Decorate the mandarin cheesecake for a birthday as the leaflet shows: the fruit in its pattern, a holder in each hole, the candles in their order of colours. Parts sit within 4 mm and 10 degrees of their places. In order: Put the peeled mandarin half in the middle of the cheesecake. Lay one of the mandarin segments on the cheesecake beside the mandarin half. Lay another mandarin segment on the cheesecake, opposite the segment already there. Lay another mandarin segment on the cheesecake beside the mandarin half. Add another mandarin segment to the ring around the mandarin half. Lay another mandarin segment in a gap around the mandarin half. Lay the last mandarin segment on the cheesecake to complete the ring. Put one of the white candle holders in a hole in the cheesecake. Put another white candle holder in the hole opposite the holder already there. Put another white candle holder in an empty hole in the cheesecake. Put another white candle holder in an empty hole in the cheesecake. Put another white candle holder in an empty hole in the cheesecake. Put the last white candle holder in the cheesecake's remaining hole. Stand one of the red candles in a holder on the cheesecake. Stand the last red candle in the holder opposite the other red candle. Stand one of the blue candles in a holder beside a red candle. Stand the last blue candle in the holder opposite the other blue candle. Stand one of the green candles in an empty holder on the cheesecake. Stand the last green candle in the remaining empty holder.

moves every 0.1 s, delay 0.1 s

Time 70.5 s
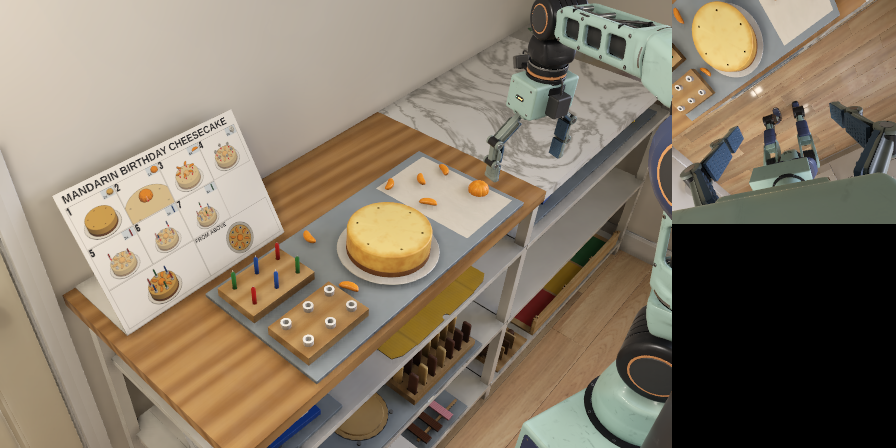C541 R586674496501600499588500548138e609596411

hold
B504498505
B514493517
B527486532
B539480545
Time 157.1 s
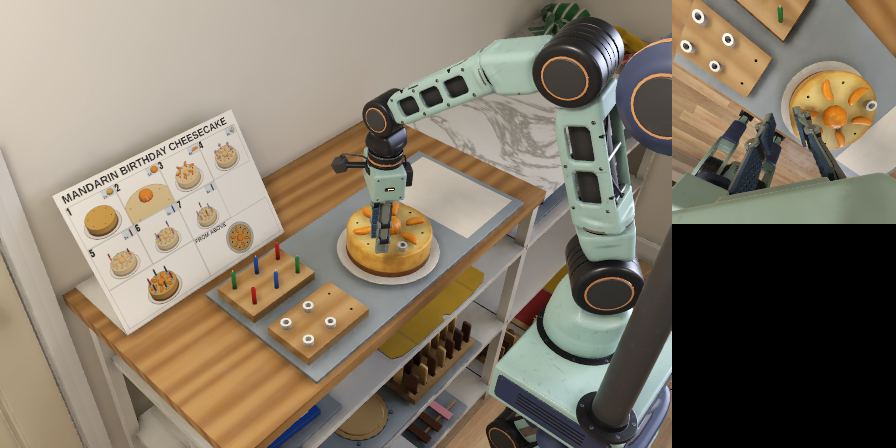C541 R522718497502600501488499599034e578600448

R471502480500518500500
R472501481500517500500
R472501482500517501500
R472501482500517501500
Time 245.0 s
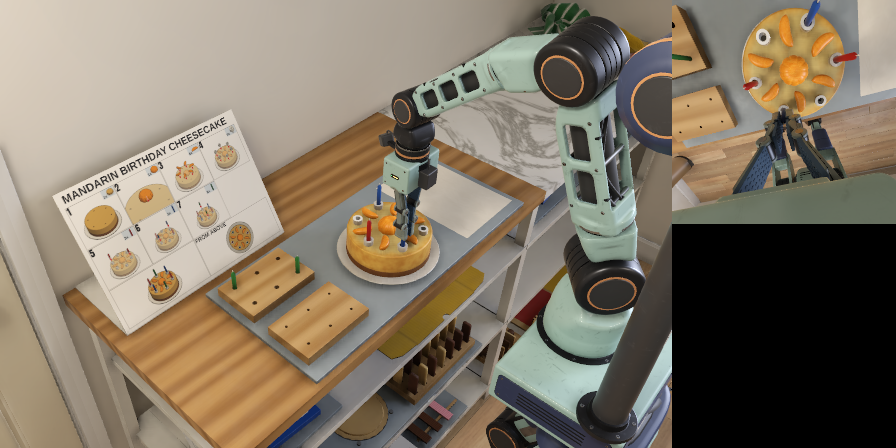C541 R537720506502600499569500572008e579600448

R500504500
R500505500
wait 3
R500503500
R500501500500500500515
hold
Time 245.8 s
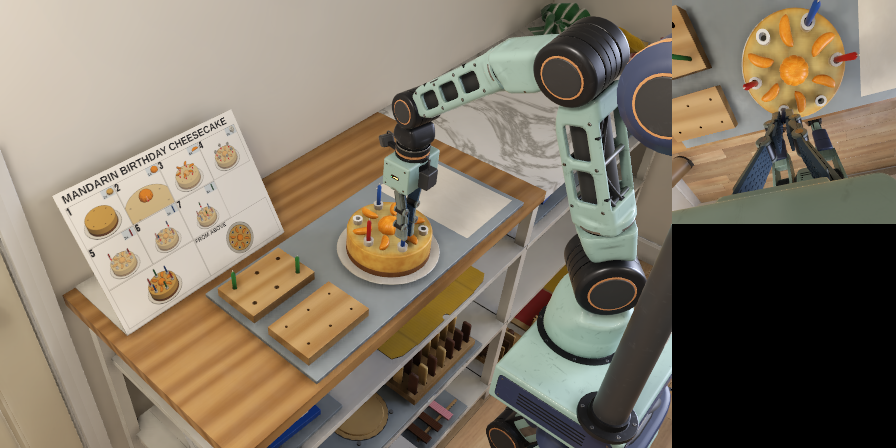C541 R537720506501600499569500572008e579600448

hold
hold
hold
hold
R500494500
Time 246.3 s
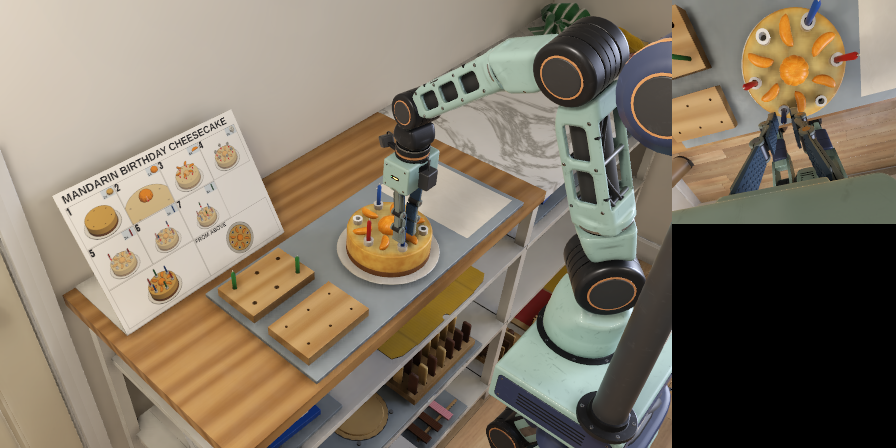C541 R537720506501600499569500572023e579600448

R500486500
R500477499
R498472499
R487470499
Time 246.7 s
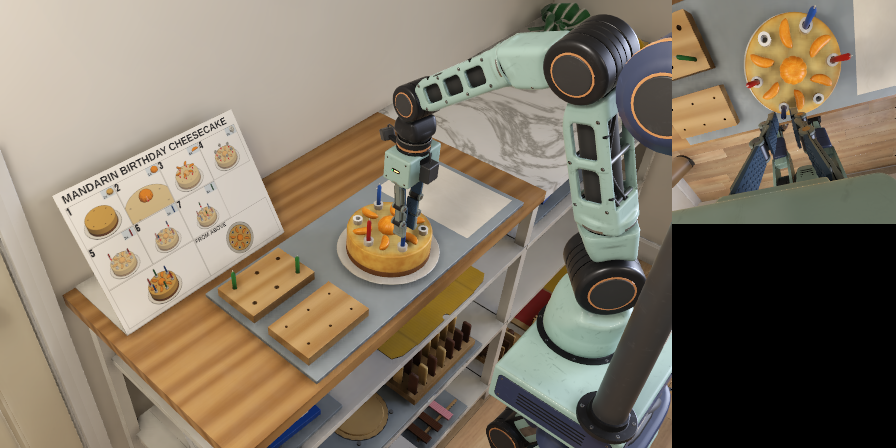C541 R537714506501600499569500572023e583598447

R475475498
R463491496
R455505495
R451511494e457516497
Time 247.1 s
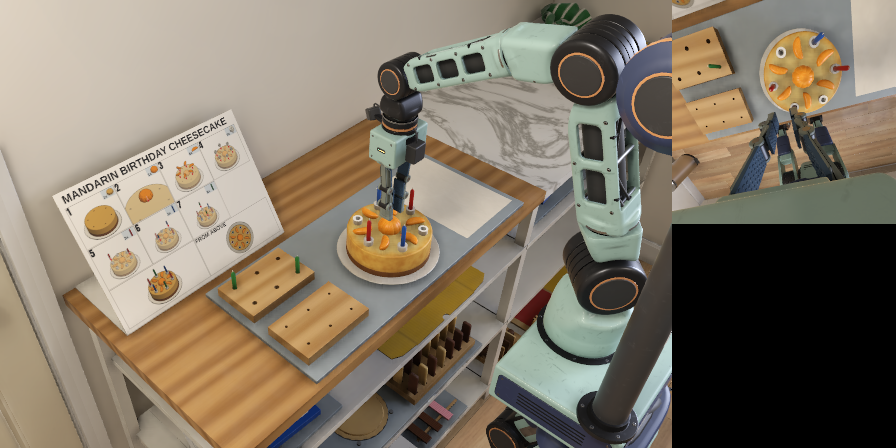C541 R527704505501600499569500572023e582599446

R451512494
R452512495
R452513496
R453513496
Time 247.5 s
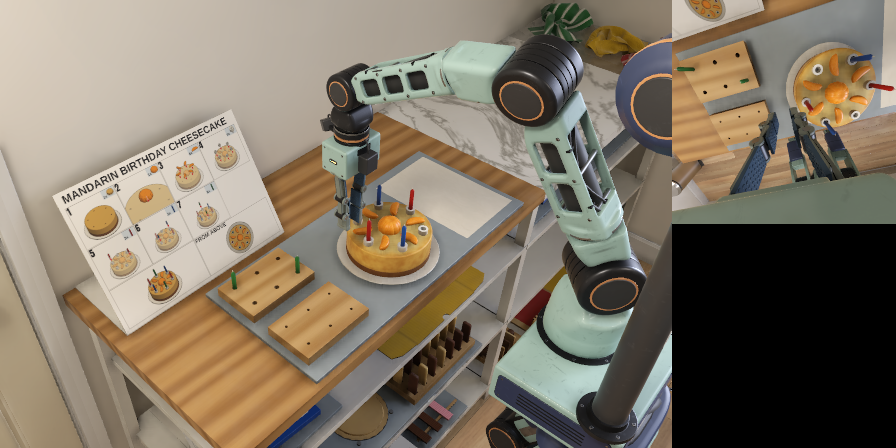C541 R509709503502600499569499572023e564606446

R455514496
R462519496
R471525496
R484527499
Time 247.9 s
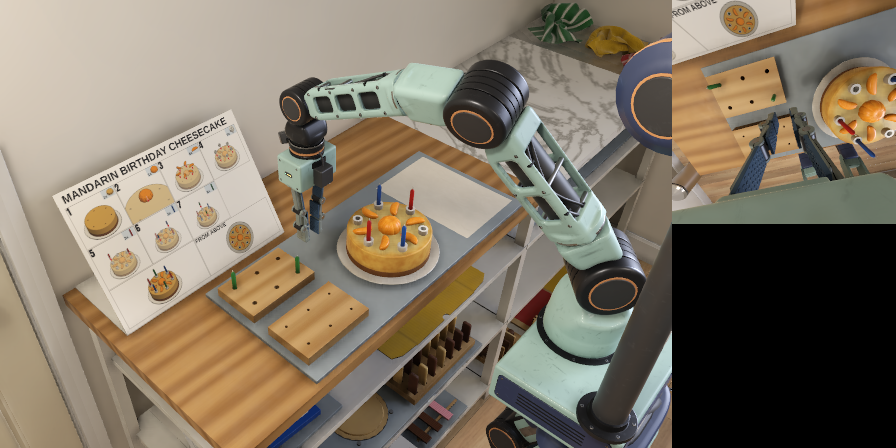C541 R489715501502600499569499572023e549616447

R494527501
R499525501
R500523499
R500519499
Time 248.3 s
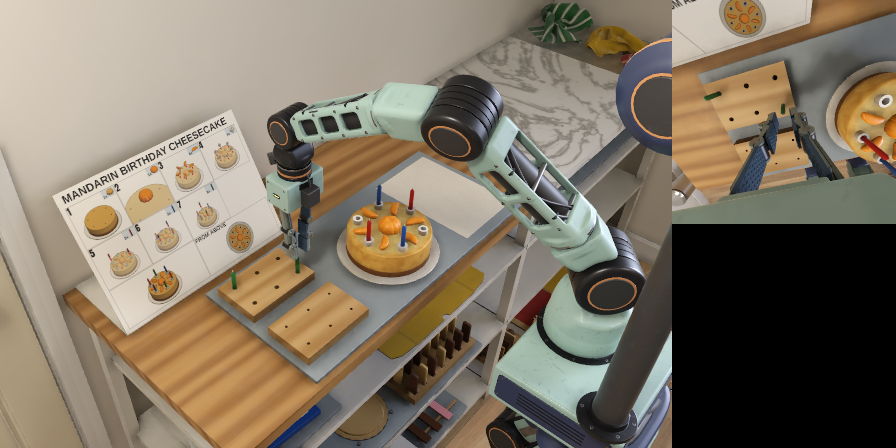C541 R483728501502600499569500572023e543622449

R500515500
R500510500
R500507500
hold
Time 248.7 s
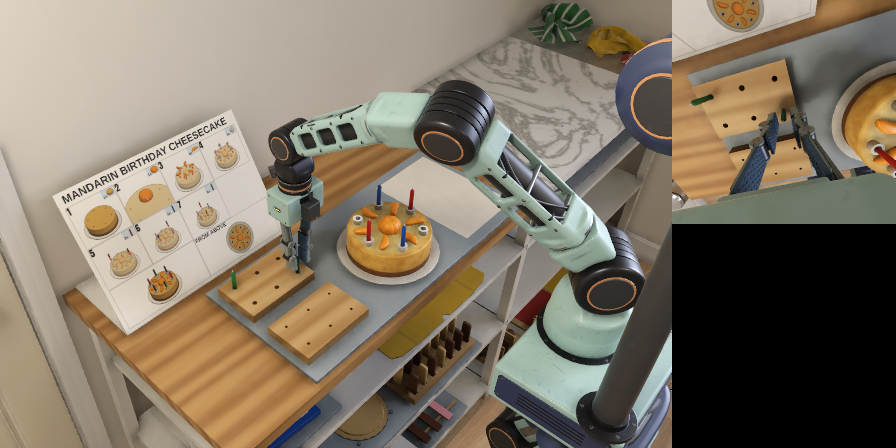C541 R483734501501600499569500572023e541624450

hold
hold
R499500501
R498500501500500500477e497503498
hold
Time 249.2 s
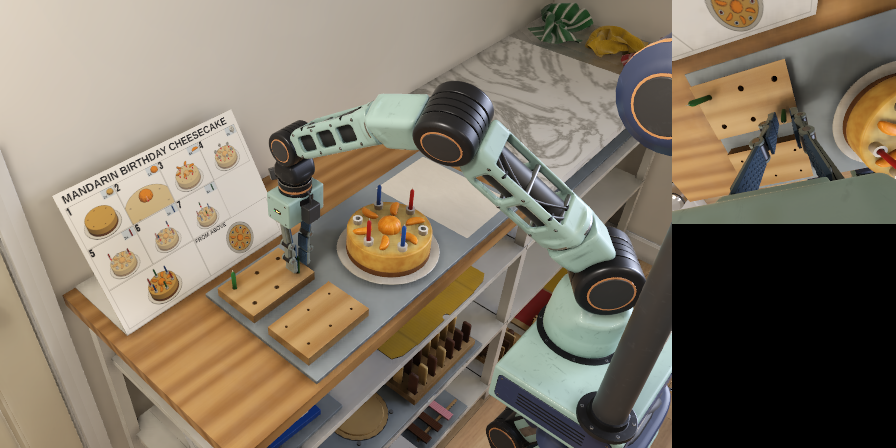C541 R483735501501600499569500572023e541624450

hold
hold
R500500501
hold
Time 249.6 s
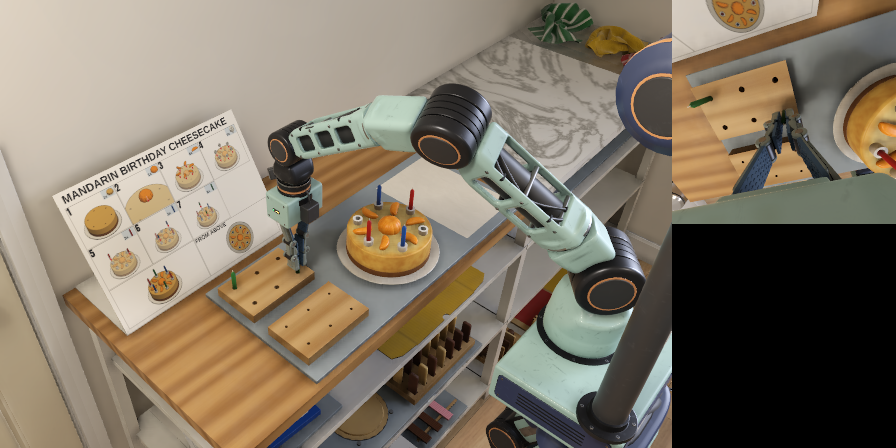C541 R482735501501600499569500572008e541625449

hold
hold
R500497500
R500493500
R500488500
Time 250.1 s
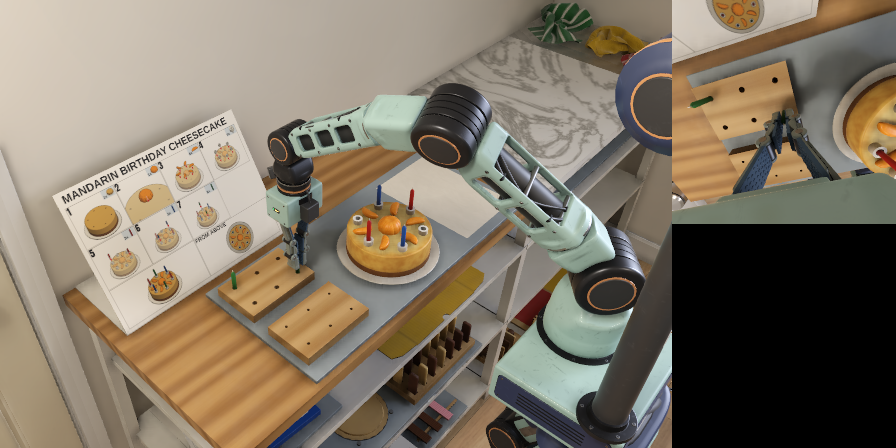C541 R482734501501600499569500572008e541625449

R500483500
R500478500
R500473500
R499467501
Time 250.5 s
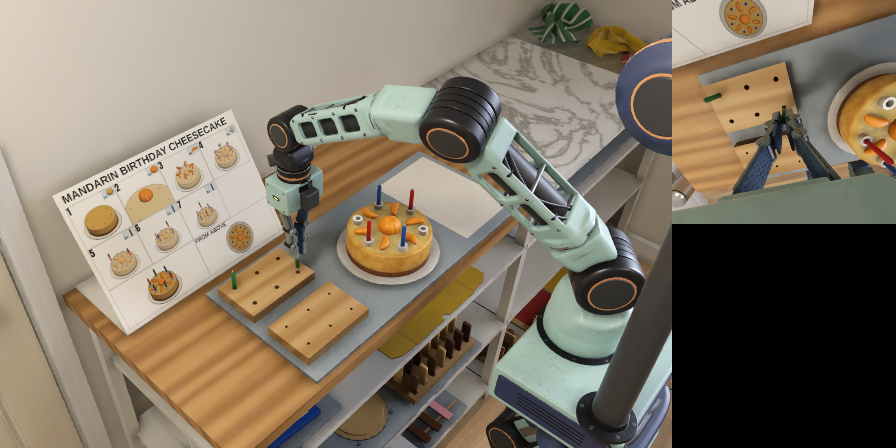C541 R482726501501600499569500572008e543622449

R501463502
R506462504
R513465509
R523476517
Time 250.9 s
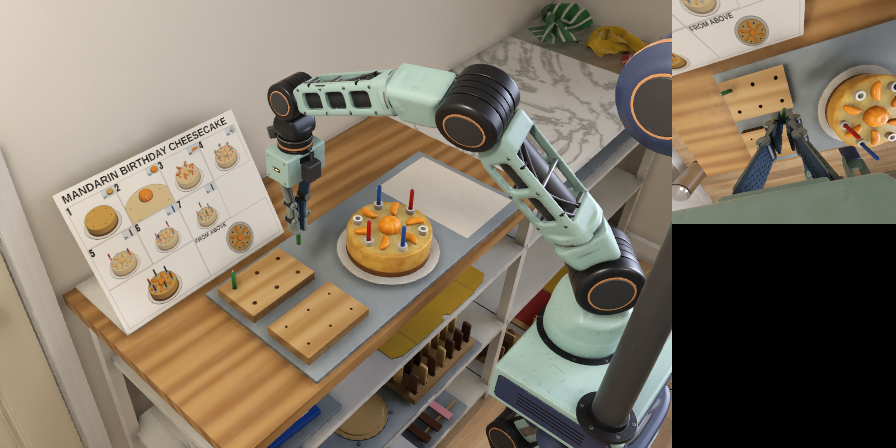C541 R484710502501600499569500572008e548617448

R532488523e515489505
R535496526e513491506
R536498527
R536499526
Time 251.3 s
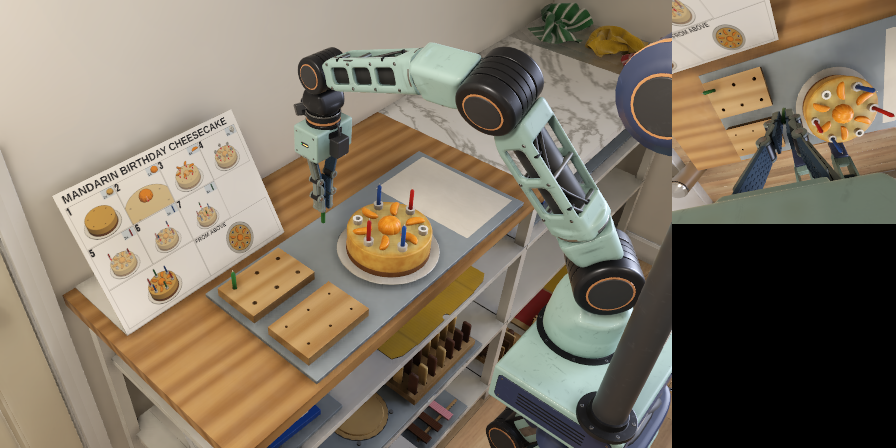C541 R497705512501600499569500572008e555612451

R537499526
R538500523
R540500519
R541500510
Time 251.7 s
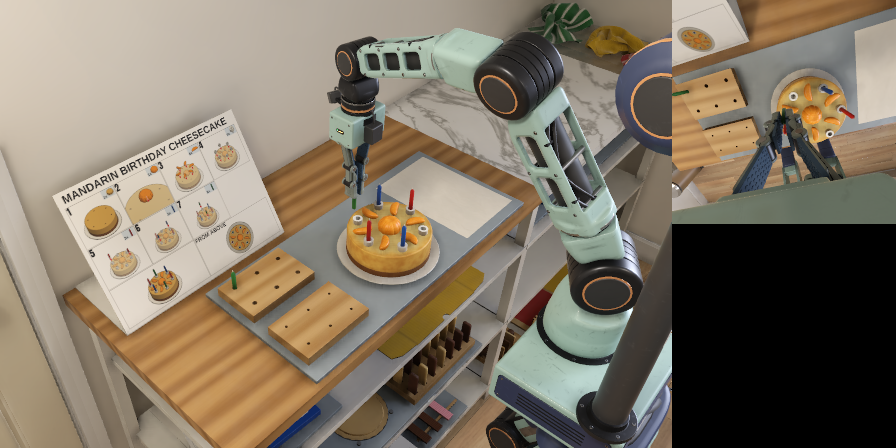C541 R514705523501600499569500572008e562609455

R541500501
R539500495
R536499493
R534499494
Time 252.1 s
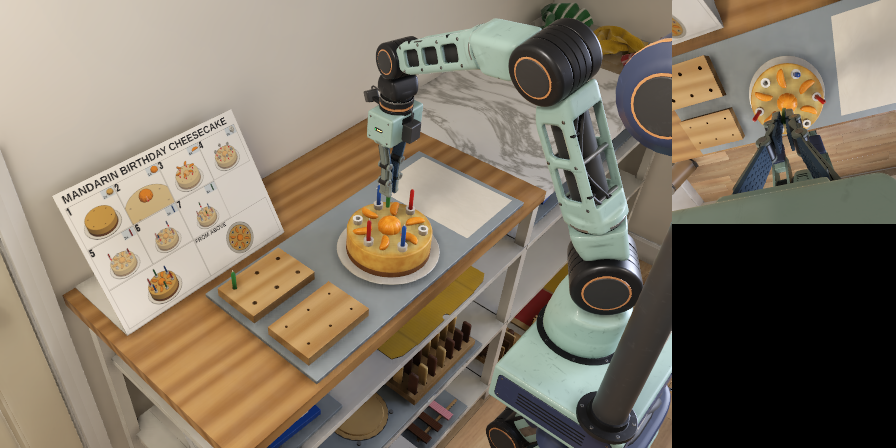C541 R531705523501600499569500572008e573603454

R532500495
R528502495
R523506495
R517511496
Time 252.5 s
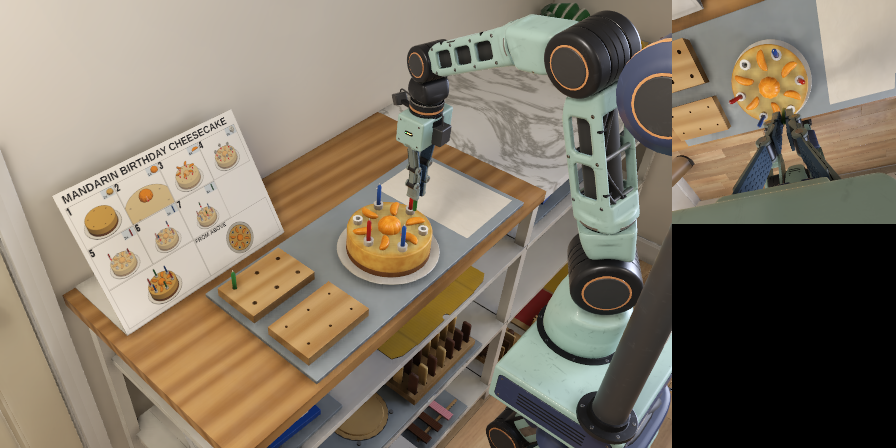C541 R544706520501600499569500572008e583599452

R512514498
R506515499
R503515499
R501513499e491503500
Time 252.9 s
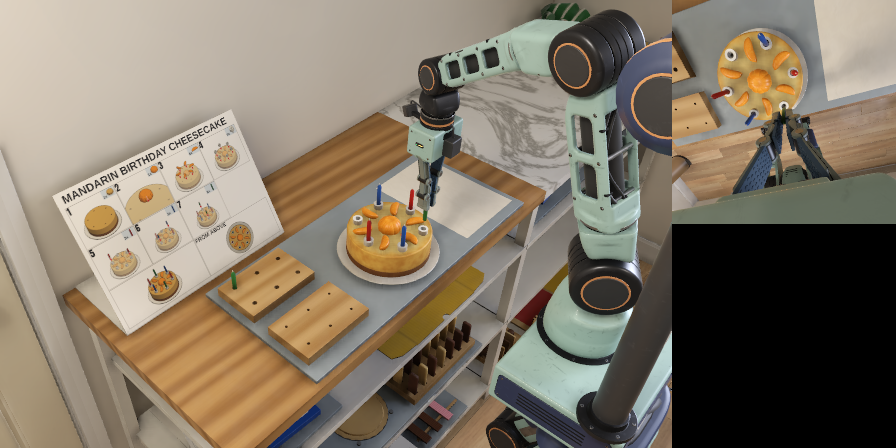C541 R549712519501600499569500572008e585599452

R500511500
R499507500
R500504500
R500502500
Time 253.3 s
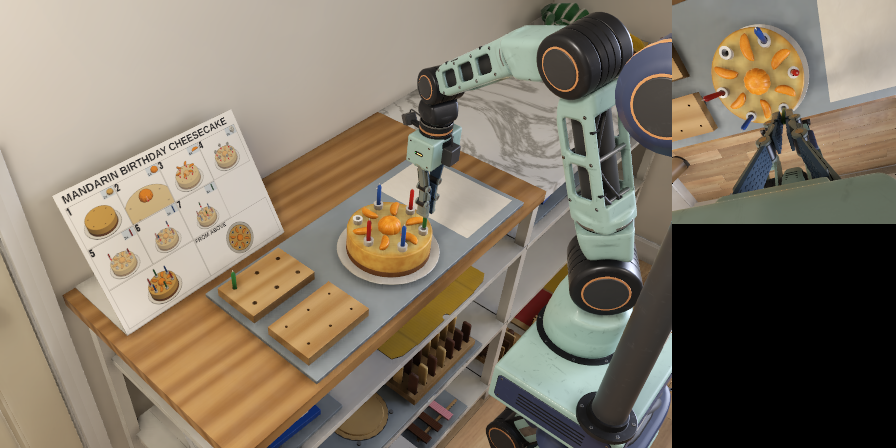C541 R549716519501600499569500572008e581600452

hold
hold
R499500500
R499501500
hold
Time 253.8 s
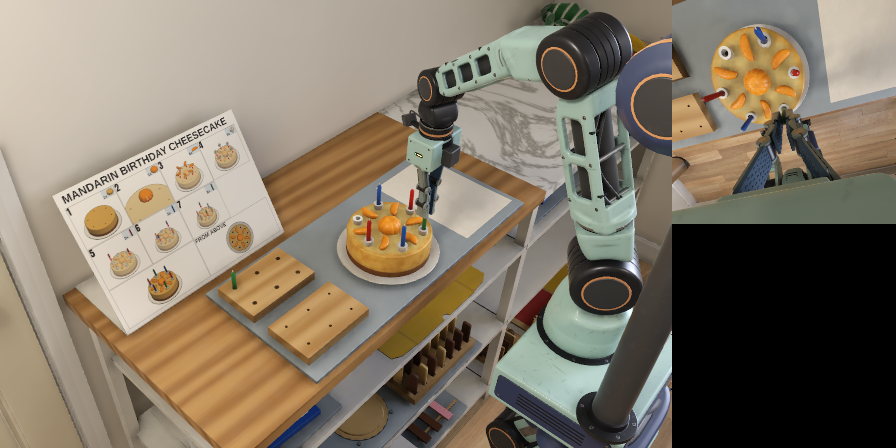C541 R549716519501600499569500572008e581600452

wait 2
R500501501
R500503501
R500503501
R500503500
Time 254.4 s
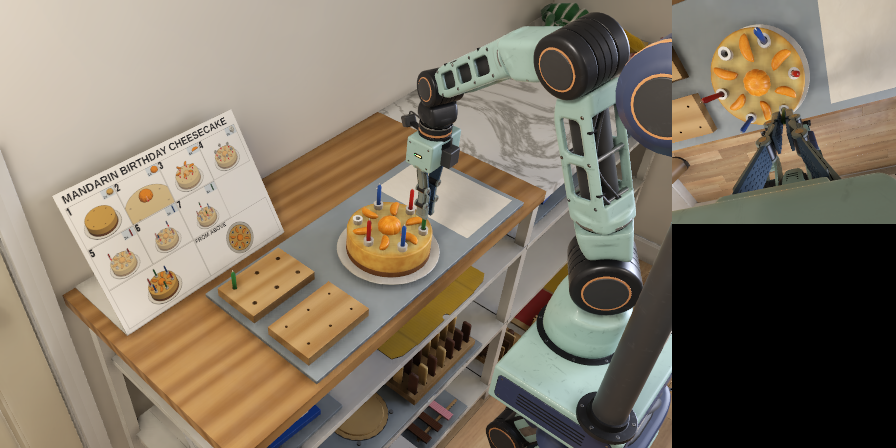C541 R548717520501600499569500572008e580600453

R500504500
R500504500
hold
hold
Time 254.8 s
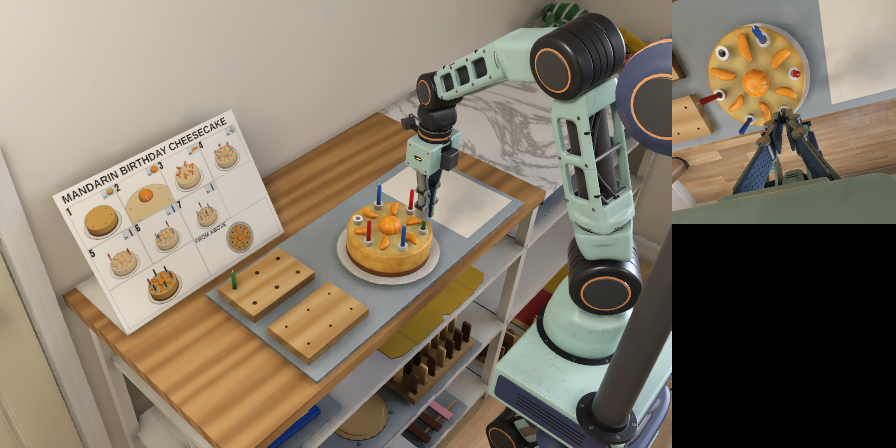C541 R549719520501600499569500572008e579601453

hold
R500502499
R500503499
R499504499
R499504500
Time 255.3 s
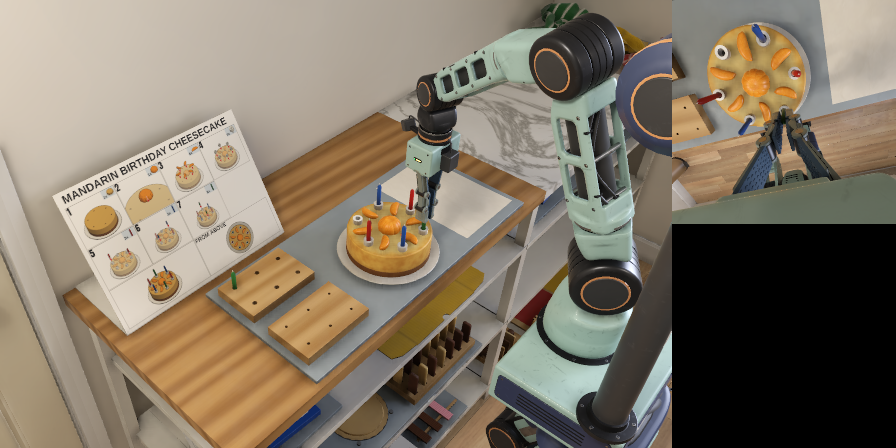C541 R549719519501600499569500572008e579601453

R500504500
R500505499
hold
R499505499
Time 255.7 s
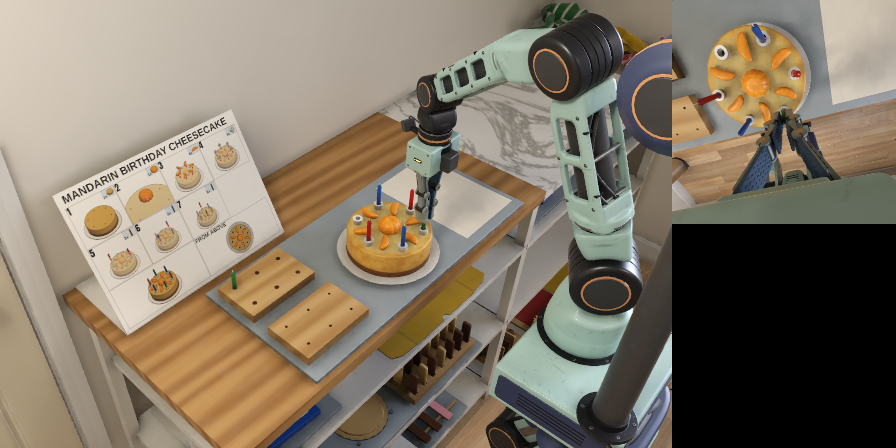C541 R549719520501600499569500572008e579601453

hold
hold
R499503499
R499501499500500500515
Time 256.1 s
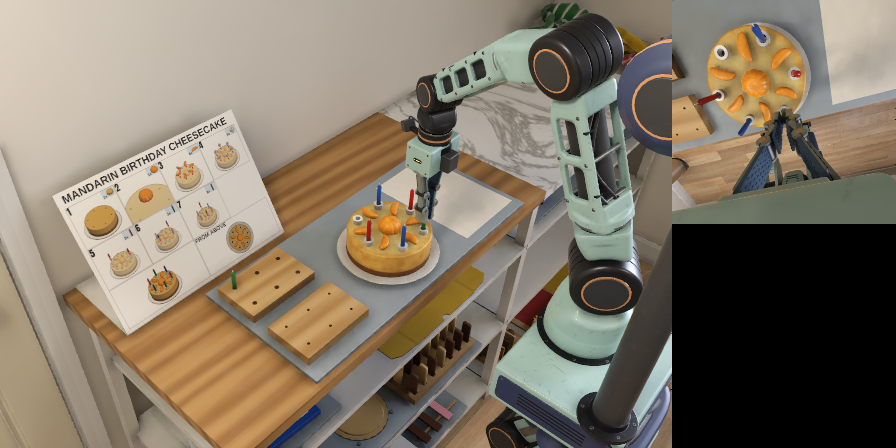C541 R548719519501600499569499572008e579601453

hold
hold
hold
hold
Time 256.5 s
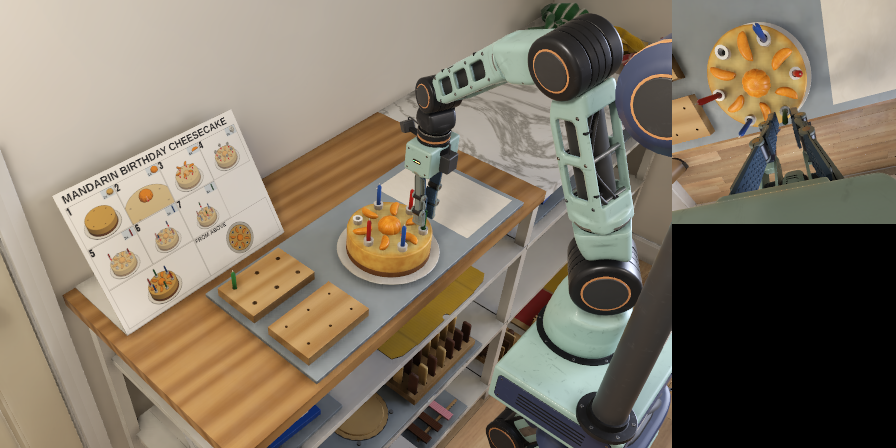C541 R548720519502600499569499572023e579601453

hold
R500494500
R501486499
R501477499
R498471499
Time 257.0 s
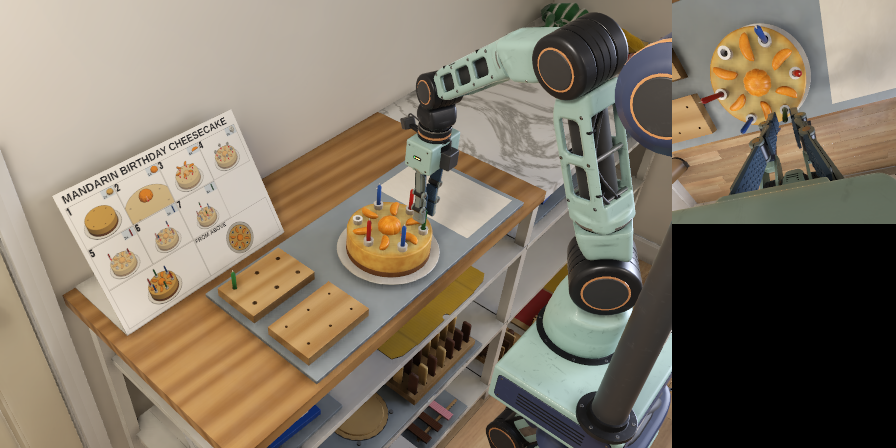C541 R548717519501600499569499572023e581600452

R486469497
R474471494
R461485490
R455500487
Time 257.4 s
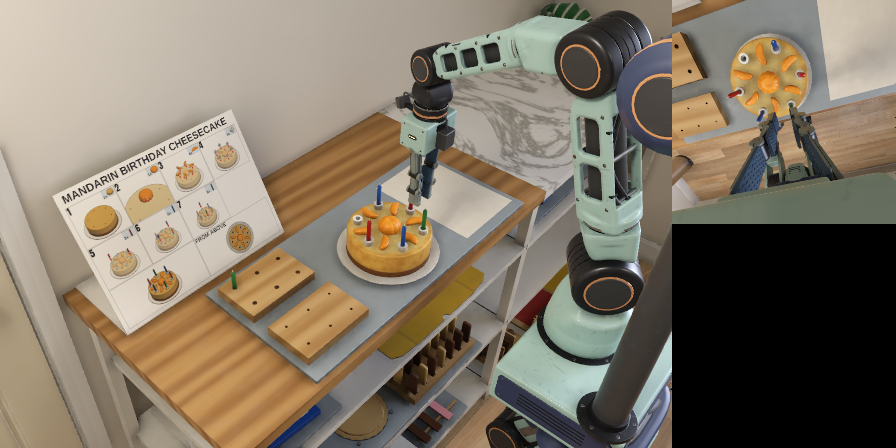C541 R543704518501600500569499572023e586598450

R451507485
R451507484
R451507484e468512496
R451508484e468513495
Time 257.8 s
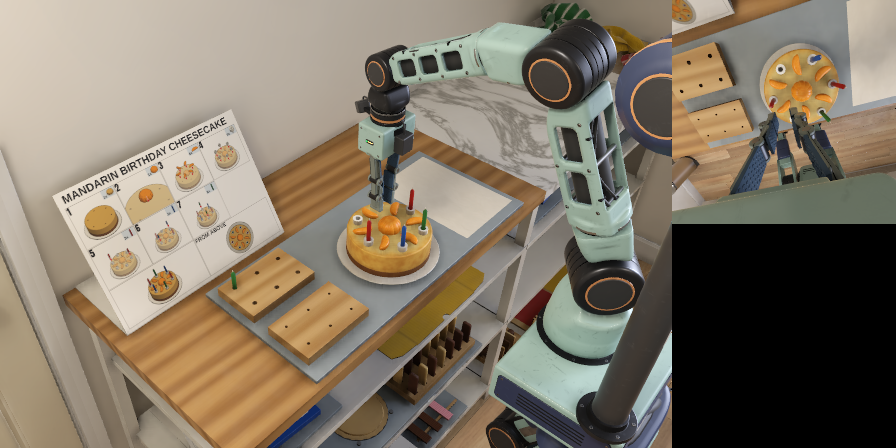C541 R523705512502600499569499572023e574602449

R452508484e470514496
R453508484e472515497
R454508484e472517497
R454509486
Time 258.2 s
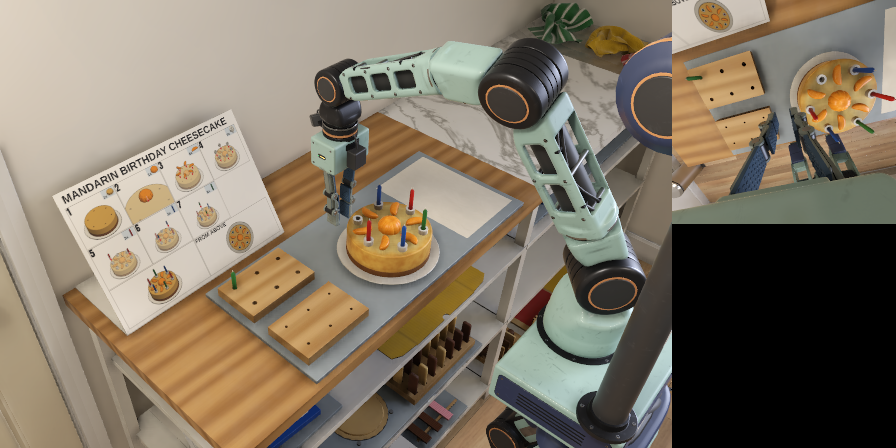C541 R501708505502600499569499572023e560608447

R452509485
R451508484
R451507483
R452507484
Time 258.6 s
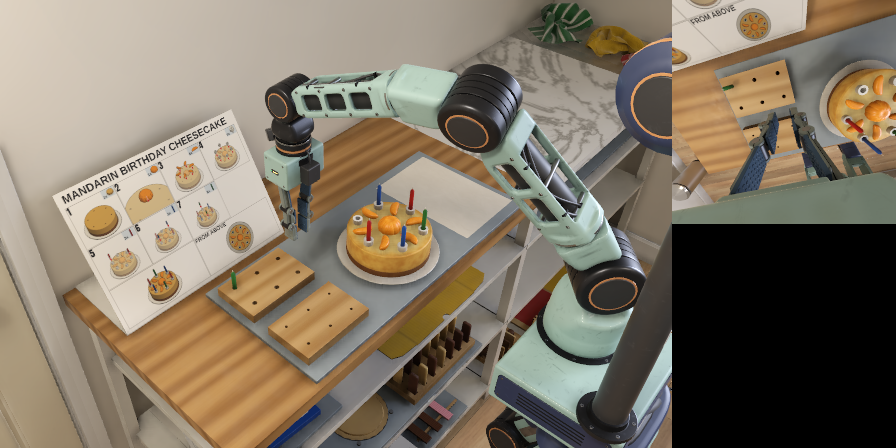C541 R481712498502600499569499572023e547618447

R454507485
R456508487
R463513490
R470520492
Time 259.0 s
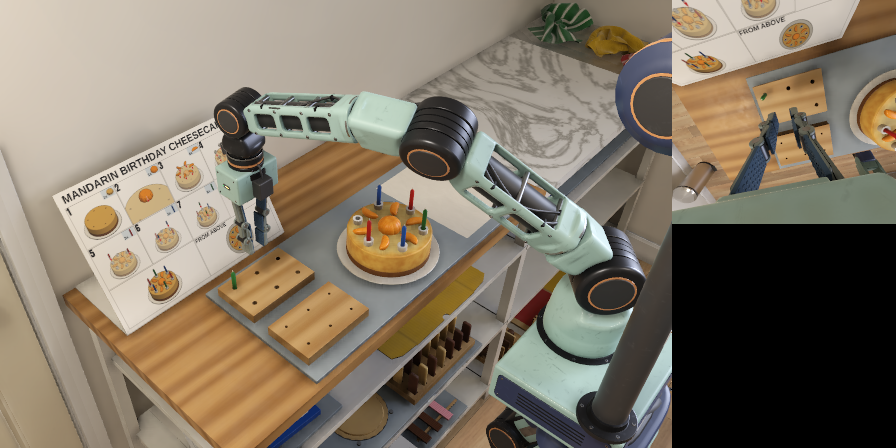C541 R460715491502600500569499572023e535631449

R482525496
R492527498
R498526499
R499523500e496507496
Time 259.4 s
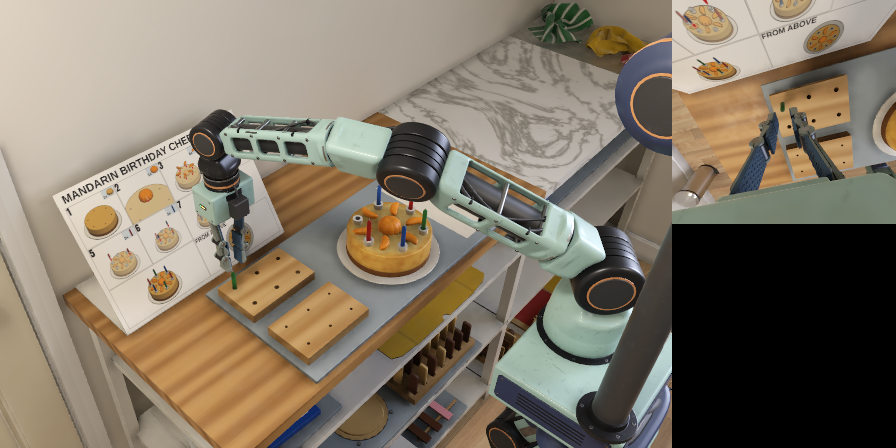C541 R452725489502600499569499572023e529642450

R500519500
R500515500
R500510501
R500508501
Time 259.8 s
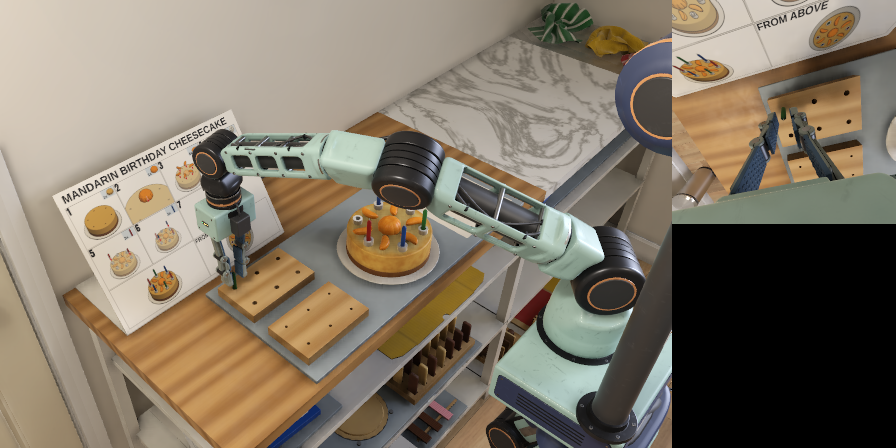C541 R451734489502600499569499572023e527644449

hold
hold
hold
R499500500
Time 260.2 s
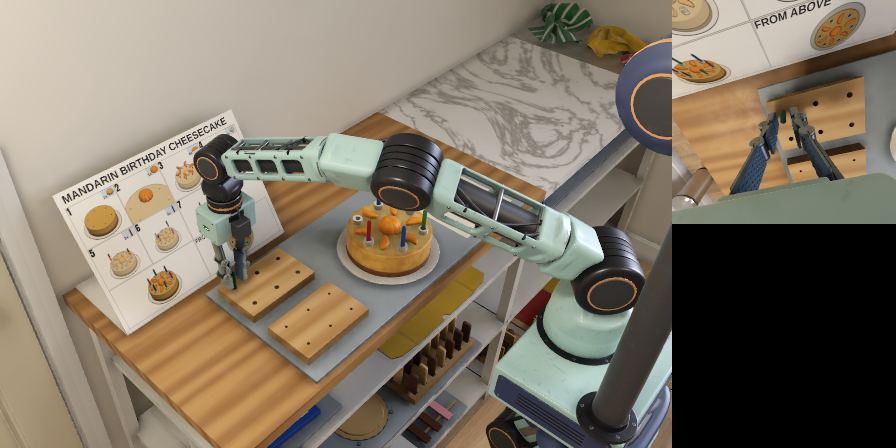C541 R451736489501600499569499572023e527645450

R498500500500500500477
hold
hold
hold
